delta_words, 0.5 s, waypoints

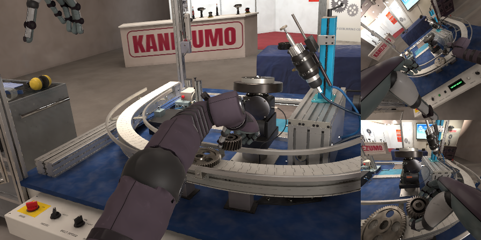R 114 444 989, -25 83 50, 81 -10 57, 63, tips 15 4 140, 21 82 141, 4 82 141, -12 75 136, -27 77 121. L -271 61 758, 0 100 0, -49 0 -87, 114, tips 15 24 137, 21 -109 141, 4 -109 140, -13 -110 136, -28 -111 118. Camera 670, -3 35 94, 100 9 0

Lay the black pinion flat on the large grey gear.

R left 89 down 10 away 47 tipaway 0 close 15t503537494i499478496m500487497r500497499l500500500 L left 1 tipaway 0
